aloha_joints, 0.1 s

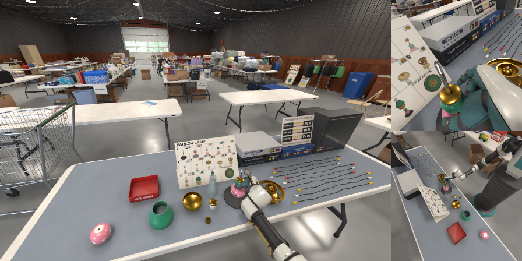R joints 5 32 79 -5 -35 106, 534 -517 874, 71 19 -68, 26 -96 0, 48, tips 15 4 124, 15 89 126, 6 44 74, -10 40 66, -21 39 60. Torso joints 399. Base. Camera 81 -41 1530, 81 -35 -47, -40 -92 0
[0.083, 0.558, 1.374, -0.093, -0.618, 1.859, 0.50, 0.015, 0.004, 0.124, 0.015, 0.089, 0.126, 0.006, 0.044, 0.074, -0.010, 0.040, 0.066, -0.021, 0.039, 0.060, 0.399, 0.000, 0.000, 0.000]

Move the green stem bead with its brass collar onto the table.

[0.094, 0.544, 1.358, -0.109, -0.614, 1.858, 0.50, 0.015, 0.004, 0.124, 0.015, 0.090, 0.125, 0.006, 0.043, 0.074, -0.010, 0.040, 0.066, -0.021, 0.039, 0.059, 0.399, 0.000, 0.000, 0.000]
